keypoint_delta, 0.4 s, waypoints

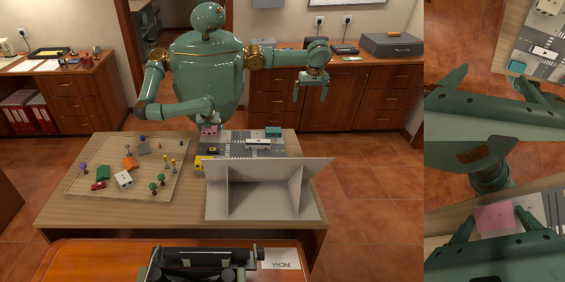R -45 762 1104, 3 91 42, 100 1 -8, 90. L 405 570 1031, 0 100 0, -100 0 2, 110. Base. Camera 812, -3 61 79, 100 4 0

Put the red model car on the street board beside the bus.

R487463493498503494499502497 L500500500 B500500500
